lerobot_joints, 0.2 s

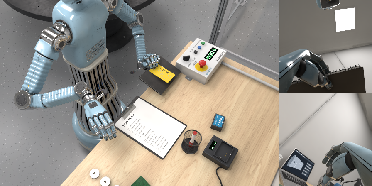R joints 2 56 -7 134 154 67 -108, 519 -370 202, 64 -30 -71, 64 -30 70, 71, tips 16 46 128, 24 133 127, 6 133 127, -11 133 122, -27 136 107. L joints 8 43 -55 87 41 85 -11, 393 130 64, 85 -53 3, 2 -2 -100, 9, tips 17 -77 126, 24 -103 128, 7 -103 127, -11 -102 122, -27 -100 106. Torso joints 425. Camera 932 -711 1189, -35 47 -81, 81 59 -1
{"right_j1.pos": 2.0, "right_j2.pos": 55.7, "right_j3.pos": -6.5, "right_j4.pos": 134.5, "right_j5.pos": 153.6, "right_j6.pos": 66.7, "right_j7.pos": -108.2, "right_grip.pos": 65, "right_thumb_x.pos": 16.4, "right_thumb_y.pos": 45.6, "right_thumb_z.pos": 127.7, "right_index_x.pos": 24.4, "right_index_y.pos": 132.6, "right_index_z.pos": 127.3, "right_middle_x.pos": 6.4, "right_middle_y.pos": 132.7, "right_middle_z.pos": 127.0, "right_ring_x.pos": -11.1, "right_ring_y.pos": 133.2, "right_ring_z.pos": 122.2, "right_little_x.pos": -27.1, "right_little_y.pos": 135.6, "right_little_z.pos": 106.7, "left_j1.pos": 7.6, "left_j2.pos": 42.9, "left_j3.pos": -55.5, "left_j4.pos": 86.6, "left_j5.pos": 40.7, "left_j6.pos": 85.1, "left_j7.pos": -11.2, "left_grip.pos": 8, "left_thumb_x.pos": 17.0, "left_thumb_y.pos": -77.5, "left_thumb_z.pos": 126.1, "left_index_x.pos": 24.2, "left_index_y.pos": -102.8, "left_index_z.pos": 128.1, "left_middle_x.pos": 6.7, "left_middle_y.pos": -102.6, "left_middle_z.pos": 126.8, "left_ring_x.pos": -11.0, "left_ring_y.pos": -101.6, "left_ring_z.pos": 122.3, "left_little_x.pos": -27.1, "left_little_y.pos": -100.0, "left_little_z.pos": 105.8, "t1.pos": 425.1}

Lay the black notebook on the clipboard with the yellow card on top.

{"right_j1.pos": 2.0, "right_j2.pos": 55.7, "right_j3.pos": -6.5, "right_j4.pos": 134.5, "right_j5.pos": 153.6, "right_j6.pos": 66.7, "right_j7.pos": -108.2, "right_grip.pos": 65, "right_thumb_x.pos": 16.3, "right_thumb_y.pos": 46.2, "right_thumb_z.pos": 127.6, "right_index_x.pos": 24.4, "right_index_y.pos": 132.8, "right_index_z.pos": 127.3, "right_middle_x.pos": 6.5, "right_middle_y.pos": 132.9, "right_middle_z.pos": 127.0, "right_ring_x.pos": -11.1, "right_ring_y.pos": 133.8, "right_ring_z.pos": 122.3, "right_little_x.pos": -27.1, "right_little_y.pos": 135.7, "right_little_z.pos": 106.6, "left_j1.pos": 12.5, "left_j2.pos": 45.0, "left_j3.pos": -63.3, "left_j4.pos": 86.9, "left_j5.pos": 45.8, "left_j6.pos": 88.4, "left_j7.pos": -15.6, "left_grip.pos": 0, "left_thumb_x.pos": 17.1, "left_thumb_y.pos": -90.5, "left_thumb_z.pos": 120.5, "left_index_x.pos": 23.2, "left_index_y.pos": -91.6, "left_index_z.pos": 124.4, "left_middle_x.pos": 6.6, "left_middle_y.pos": -98.8, "left_middle_z.pos": 125.1, "left_ring_x.pos": -11.0, "left_ring_y.pos": -100.5, "left_ring_z.pos": 121.7, "left_little_x.pos": -26.7, "left_little_y.pos": -99.5, "left_little_z.pos": 105.5, "t1.pos": 425.4}
